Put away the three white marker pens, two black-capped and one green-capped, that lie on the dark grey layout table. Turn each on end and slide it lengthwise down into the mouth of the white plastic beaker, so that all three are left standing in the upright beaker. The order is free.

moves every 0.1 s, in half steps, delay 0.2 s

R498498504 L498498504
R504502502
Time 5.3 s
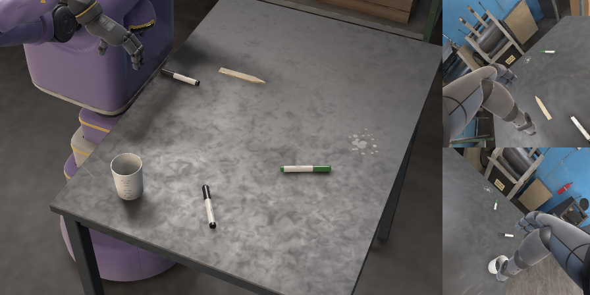C546 R434753569500600500590500456082t517489604i526592607m507592607e345741581 L487754657499600500410500543083t517511604i526408607m507408607e490730737

R510510496
R525526487498498499500
R540546478498494499500t500501500i500499500m500499500
R551558472497492501500t500503501i500498500
R559562468497488501500t500507502i500495501m500497501
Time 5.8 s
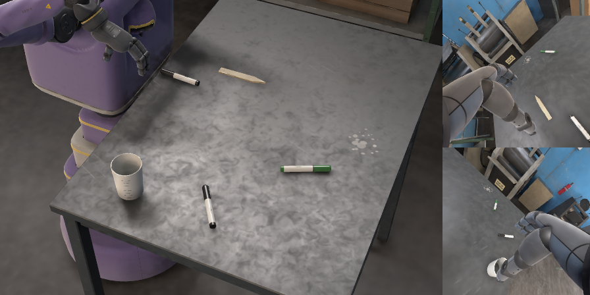C546 R438757567500600500591500458082t517489604i526592607m507592607e346741580 L486754657499600500410499543083t517511604i526408607m507408607e490730736

R563564470496486498500i500498500m500499500
R563566468496486498500t500511502i500494501m500497500
R562564467496486500500t500503500i500497500m500497500
R560562467496486498500t500502499i500495499m500495499
R560564467498486499500t500500499i500491500m500491500
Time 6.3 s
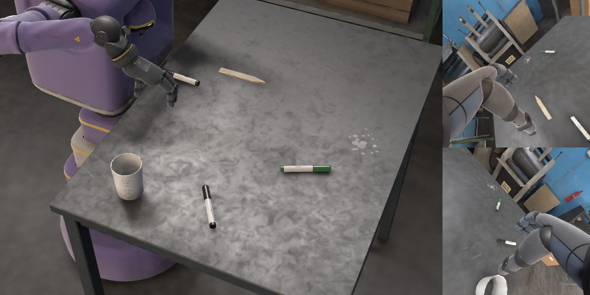C546 R455776557499600497595500468073t517499607i526588607m507588607e358741575 L487754657499600500410500543083t517511604i526408607m507408607e490730736

R557566468498486499500t500503500i500495500m500495500
R558566470496486498500t500504500i500490500m500490500
R558566470496486500500t500505500i500495500m500495500
R560564471496484500500t500501500i500499500m500500499
R561564469494484498500t500510500i500495500m500498500
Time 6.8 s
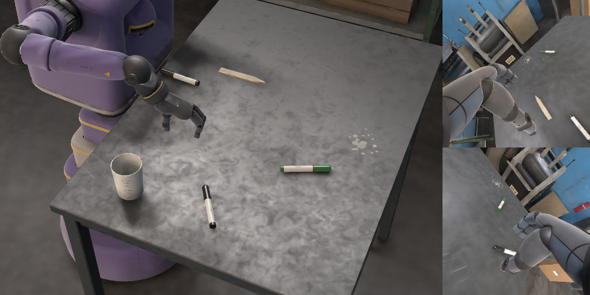C546 R471795547499600495598500481060t517502606i526577607m507577607e375744571 L487754657500600500410500543083t517511604i526408607m507408607e490730737

R556562471494484498500t500503500m500495500
R550560473496486500500i500495500m500495500
R540548482498490499500t500502500i500496500m500496500
R524532490t500509499i500494499m500497499
R510514498t500503500i500498500m500498500
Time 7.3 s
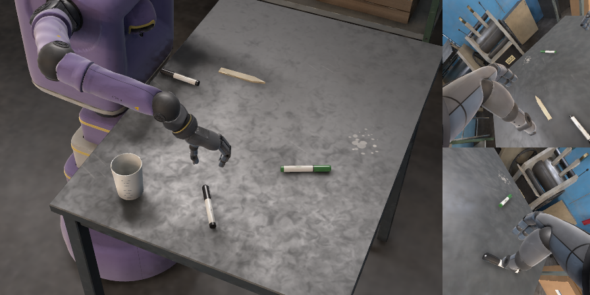C546 R487813538499600491600501496049t517507606i526572607m507572607e395754569 L487754657499600500410500543083t517511604i526408607m507408607e490729737

R501502503t500507499i500493499m500496499
Rt500498500i500501500m500501500
hold
Rt500496500
hold
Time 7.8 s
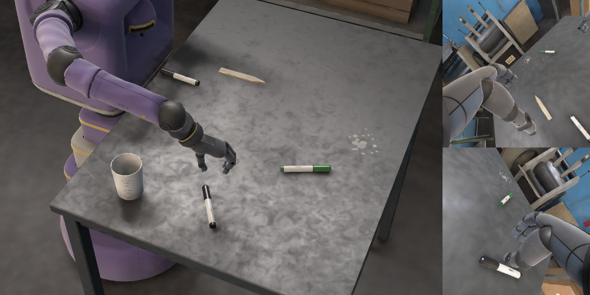C546 R489816537500600491600500497039t517513605i526568606m507568606e400758570 L486754657499600500410500543083t517511604i526408607m507408607e490729737

hold
R498492506
hold
hold
hold
R488510503t500501500i500499500m500499500
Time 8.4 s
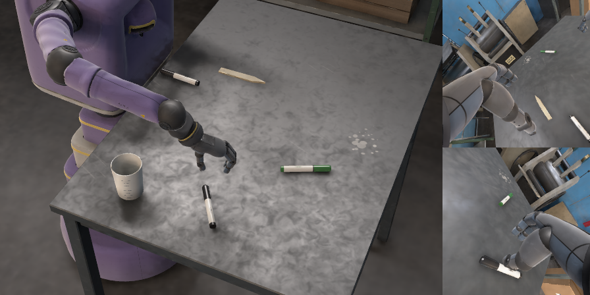C546 R489816537500600491600500497044t517510605i526570606m507570606e400758570 L487754657499600500410499543083t517511604i526408607m507408607e490729737

R479528504i500500501m500500501
R471556501t500506500i500497500m500498500
R470578500t500503500m500497500
R480576502t500507499i500495499e504526495
R490560504t500499500i500499500m500499500e513520499
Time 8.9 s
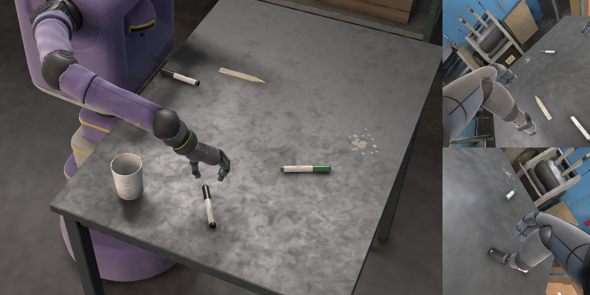C546 R484825537500600491600500496040t517513605i526569607m507569607e396760568 L486754657499600500410499543083t517511604i526408607m507408607e490729736

R495536507t500503500i500497500m500499500e515514500
R496520505t500498500i500500501
R498504504t500499500i500500501
Ri500501500
hold
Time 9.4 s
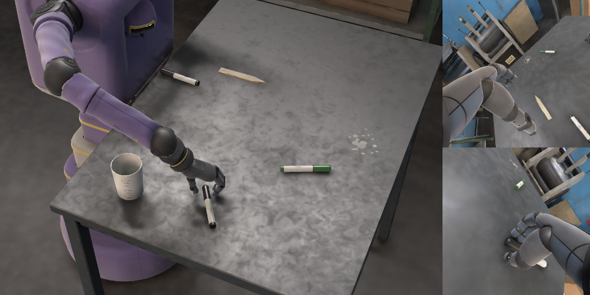C546 R482838537500600491600500497035t517515605i526566607m507566607e397765567 L487754657499600500410499543083t517511604i526408607m507408607e490730737

hold
R498498504t500502500i500498500m500499500
Rt500507499i500495499m500497499
Rt500505500i500495500m500495500
Ri500495500m500495500
Rt500502501i500496501m500496501
Rt500502500i500496500m500496500
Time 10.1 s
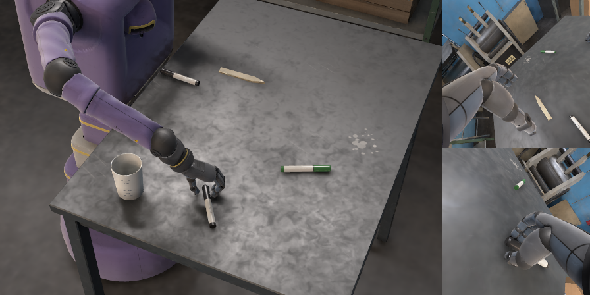C546 R482838537500600491600500497029t517519605i526563606m507563606e397765567 L487754657499600500410499543083t517511604i526408607m507408607e490730736

Rt500503500i500495500m500495500
Rt500504500i500495500m500495500
Ri500495500m500495500
Rt500499500i500495500m500501500
Ri500497500
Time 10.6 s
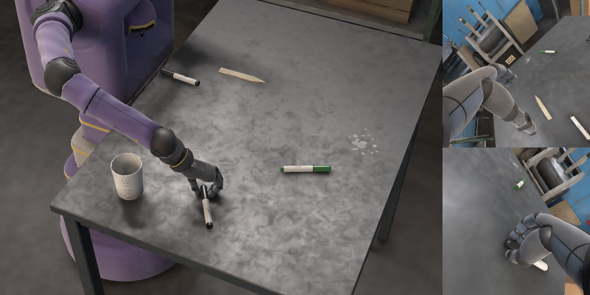C546 R483838537500600491600500497020t517522605i526557607m507557607e397765567 L487754657499600500410499543083t517511604i526408607m507408607e490730737

Rt500506499i500496499m500498499
Rt501513497i500493497m500496498
Rt501516496i500490496m500494498
Ri500490496
R498490504i500490496m500494498
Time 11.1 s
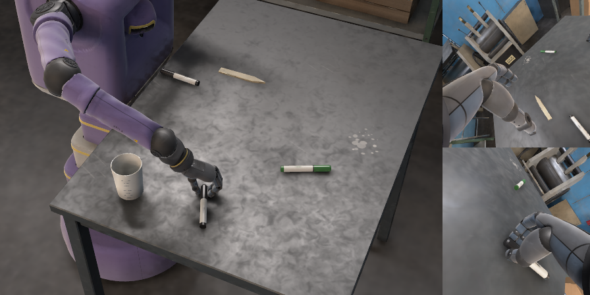C546 R482838537500600491600500497016t517523605i526555606m507555606e397765567 L487754657499600500410499543083t517511604i526408607m507408607e490730736

R497480503
R492454503503502497500
R483432504507506494500
R476424505515514489500
R472428505521518485500
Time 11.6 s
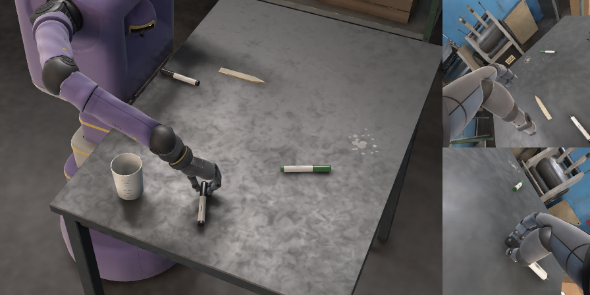C546 R482834537501600493600499496013t517524605i526553606m507553606e395763567 L487754657499600500410499543083t517511604i526408607m507408607e490730736

R469434502524520484500
R466438503527522483500
R464442504527522483500e442496497
R463442506525520482500e444498500
R461442505525520482500
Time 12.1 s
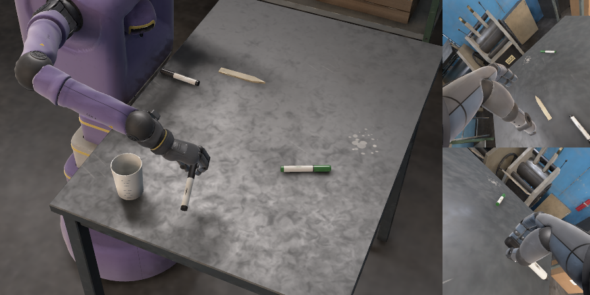C546 R475816538514598511597488478013t517524605i526553606m507553606e380759566 L487754657499600500410499543083t517511604i526408607m507408607e490730737

R456446501527520483500
R456444501525520482500
R455446505525522482500
R452450506527522483500
R453454504527520483500
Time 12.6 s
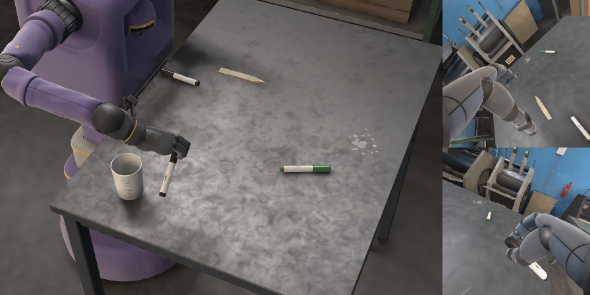C546 R464801538535589529588480456013t517524605i526553606m507553606e362762567 L487754657499600500410499543083t517511604i526408607m507408607e490730737

R454458507525520482500
R456462507525520482500
R456466507527520483500
R457468508526520485500
R459474509524520484500
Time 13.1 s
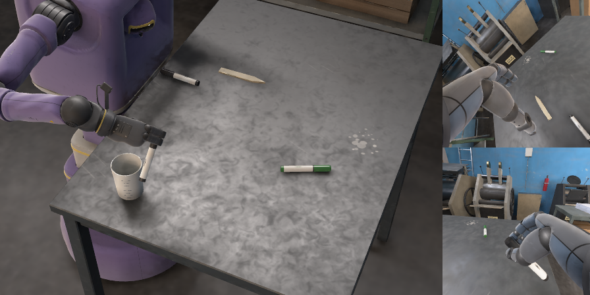C546 R453789539555573540573480435013t517524605i526553606m507553606e348784569 L486754657499600500410499543083t517511604i526408607m507408607e490730737

R462478508525522482500
R465482507525522482500
R468484508525520482500t500514496i500491497m500496499
R472488510527520483500e484536523
R475492509527520483500
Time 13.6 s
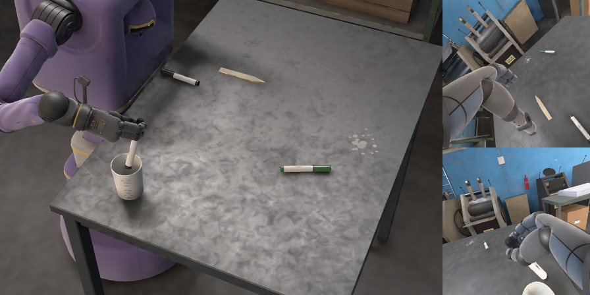C546 R443783540574553542555488417013t517524605i526553606m507553606e343803576 L487754657499600500410499543083t517511604i526408607m507408607e490730737

R477496508522518483500
R481498509520516484500
R489502511515512491500
R498506510509506495500
R501504507
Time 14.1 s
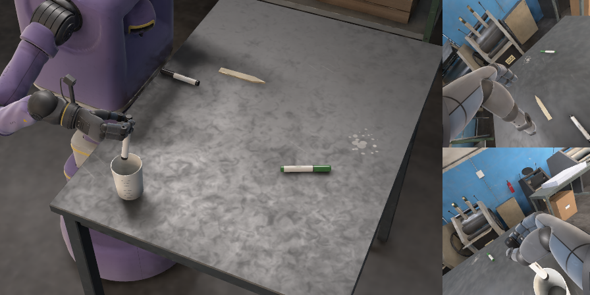C546 R437781541588530537538501408013t517525605i526553606m507553606e339813583 L487754657499600500410499543083t517511604i526408607m507408607e490730737

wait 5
R500498504
hold
hold
hold
R498506504
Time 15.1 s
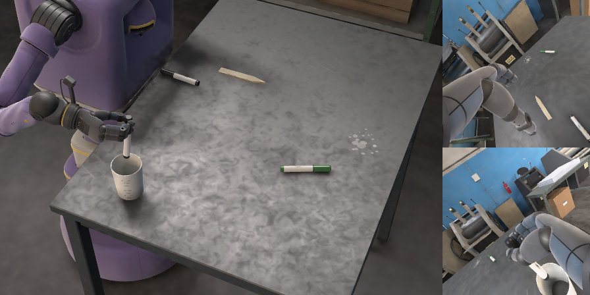C546 R437782542590527535536503407013t517525605i526553606m507553606e339815584 L487754657499600500410499543083t517511604i526408607m507408607e490730737

R498518504
R497534503
R496548500
R497556503
R498560506
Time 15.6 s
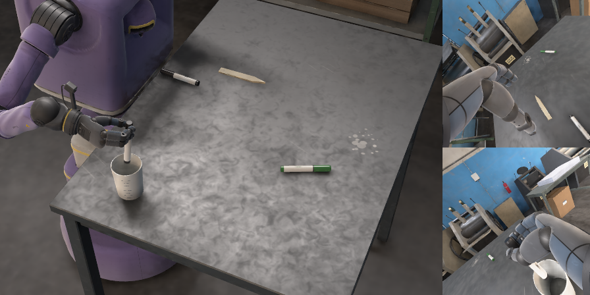C546 R437788542589527535536503407013t517525605i526553606m507553606e339818586 L487754657499600500410499543083t517511604i526408607m507408607e490730737

R498554504e493520523
R497546503
R497540501
R497536501
R499528502
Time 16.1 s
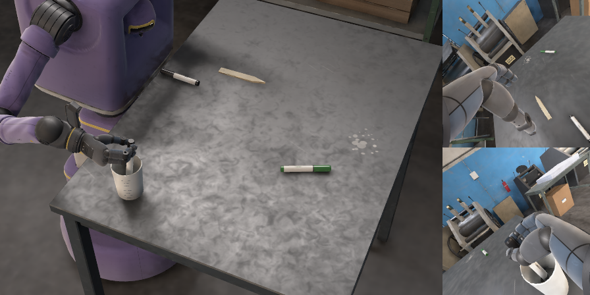C546 R436804542590527535536503407013t517525605i526553606m507553606e337825593 L487754657499600500410499543083t517511604i526408607m507408607e490730737

R498524504
R498516504
R498508504t501511497i500493497m500497499
Rt500504499i500498499m500499499
R498498504t500499500i500501500m500501500
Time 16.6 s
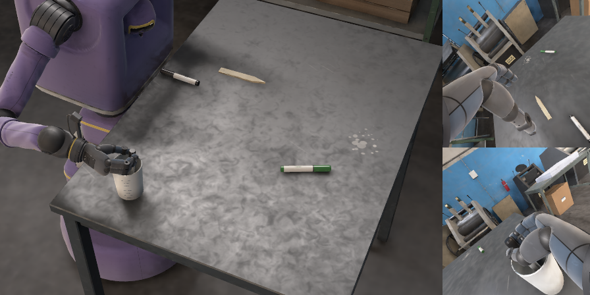C546 R436811542590527535536503407013t517525605i526553606m507553606e338828596 L487754657499600500410499543083t517511604i526408607m507408607e490730737

Rt500497500i500503500m500503500
Rt500495500i500505500m500505500
Rt500491500i500510500m500511500
Rt500494500m500509500
hold
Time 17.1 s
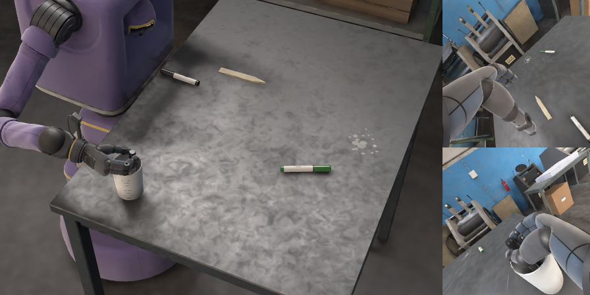C546 R436812542590527535536503407021t517521605i526557606m507557606e338828597 L487754657499600500410499543083t517511604i526408607m507408607e490730737

Rm500502500
hold
hold
hold
R492494499
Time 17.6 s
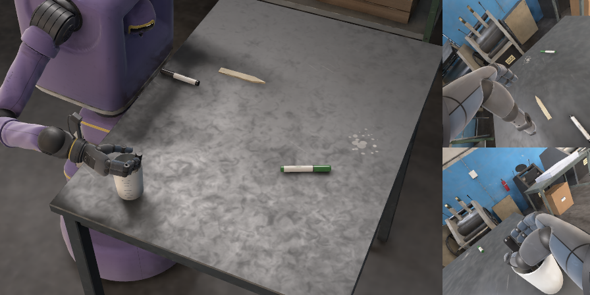C546 R436812542590527535536503407033t517516605i526565606m507565606e338828596 L487754657499600500410499543083t517511604i526408607m507408607e490730737

R484488496
R469474491
R457458488
R457440493496496500500
R469432502489490500500
R484448517483482499500
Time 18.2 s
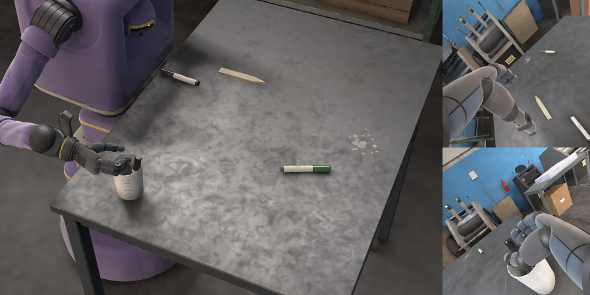C546 R430807540590527535536503407033t517516605i526565606m507565606e336827596 L487754657499600500410499543083t517511604i526408607m507408607e490730737

R496470529478474500500
R504484536477472499500
R505488539475472498500
R507490544475472498500
R508492549475470498500
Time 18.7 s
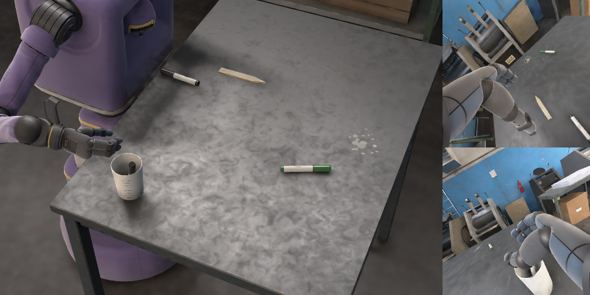C546 R426796545582534546552489415033t517516605i526565606m507565606e337824593 L487754657499600500410499543083t517511604i526408607m507408607e490730737

R509494551475470498500
R511494552475472498500t500499500i500501500m500501500
R511496557475472498500
R511496561474472500500
R514496565476470501500e507492490
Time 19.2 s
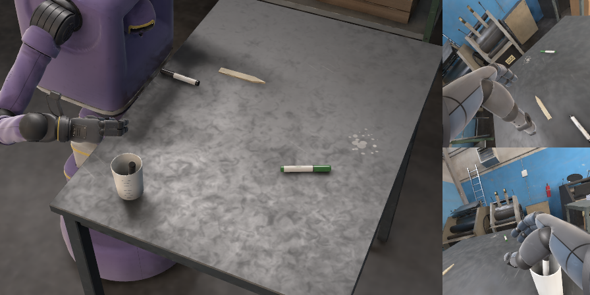C546 R429795557569545557572470437034t517516605i526565606m507565606e340826592 L487754657499600500410499543083t517511604i526408607m507408607e490730737

R516496565477470499500t500499500i500501500m500501500e505492489
R514500569475472498500
R513502571475472498500t500498500i500501500m500501500
R513502573474472500500
R512502575474470500500i500501500m500501500
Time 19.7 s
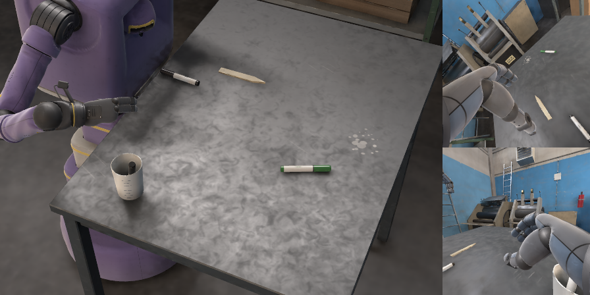C546 R432796574553559561585458468036t516515605i526566606m507566606e342825590 L487754657499600500410499543083t517511604i526408607m507408607e490730737

R513504577477470499500
R515506578477472499500i500501500m500501500
R517504579475472498500i500501500m500501500
R517502579475472498500t500499500i500501500m500501500
R517504579475472498500i500501500m500501500
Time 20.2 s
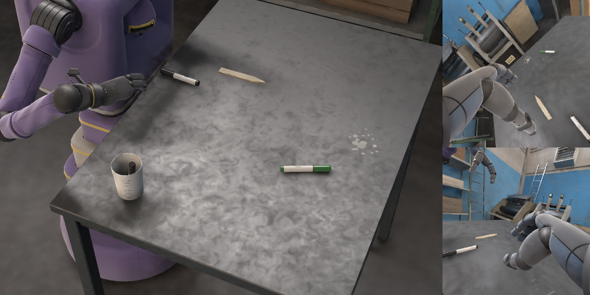C546 R436798594537573558589454503038t516513605i526567606m507567606e345823586 L487754657499600500410499543083t517511604i526408607m507408607e490730736

R517506579475472498500t500498500i500501500m500501500e521456461
R517506579477472499500e525446456
R515508578477472499500i500501500m500501500e534442456
R515510573477474499500e542446461
R512512568477474499500i500501500m500501500e557470472
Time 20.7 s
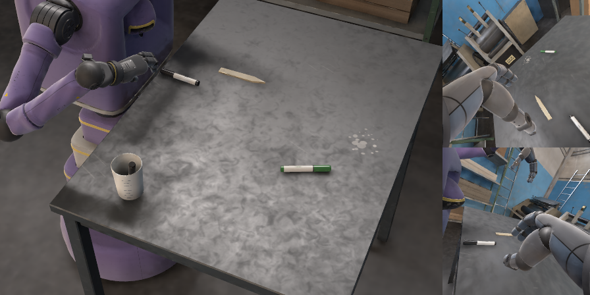C546 R441801615523585547583457537041t516512605i526568606m507568606e351813577 L487754657499600500410499543083t517511604i526408607m507408607e490730736

R511510567477474499500e584510486
R512510570477472499500e606530495
R514512569477472499500
R515512567475472498500
R513512566475472498500
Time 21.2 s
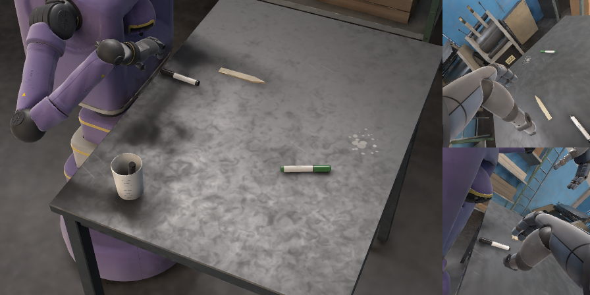C546 R444805633513594531569468565042t516511605i526569606m507569606e370809570 L487754657499600500410499543083t517511604i526408607m507408607e490730736

R514512565475472498500
R513512562475472498500
R512514559475472498500
R513518562477474499500
R513522566480476500500
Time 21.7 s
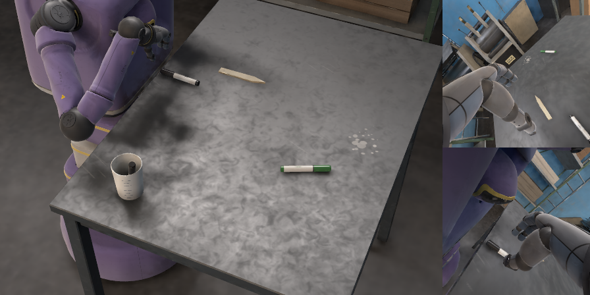C546 R448809649509599511548486587042t516511605i526569606m507569606e401811575 L487754657499600500410499543083t517511604i526408607m507408607e490729736

R508522558487484499500
R505518539494492498500
R502512520498498499500
hold
hold
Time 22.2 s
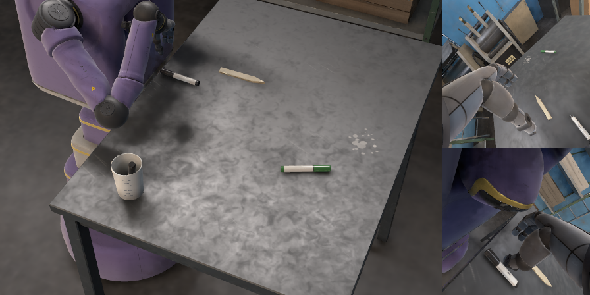C546 R451815664509600497532500595042t516511605i526569606m507569606e420812586 L487754657499600500410499543083t517511604i526408607m507408607e490729736

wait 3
R497498501
hold
R497498501
hold
hold
R497514497
R497534492t501501500
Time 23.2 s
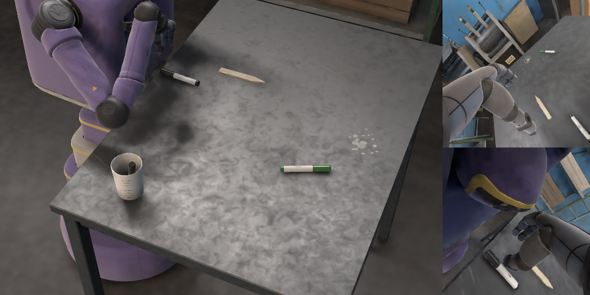C546 R452816664509600497532500595042t516511605i526569606m507569606e420812586 L487754657499600500410499543083t517511604i526408607m507408607e490729736

R495560491t501505500i500497500m500498500
R497578492t500502500m500497500
R496576494500502500500t500505500i500497500m500498500
R496562498t500499500i500500501m500500501
R497540501t500499500i500499500m500499500
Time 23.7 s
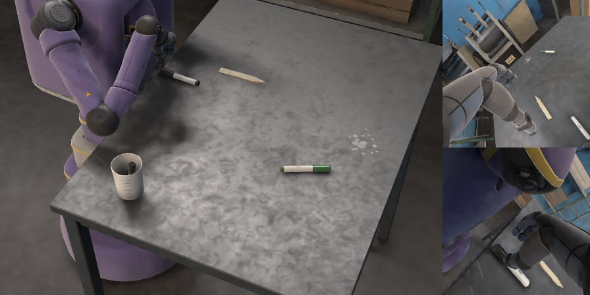C546 R451828662509600497532500595038t517514605i526568606m507568606e411819584 L487754657499600500410499543083t517511604i526408607m507408607e490729736

R497520501t500499500
Ri500499500m500499500
R499500502
hold
hold
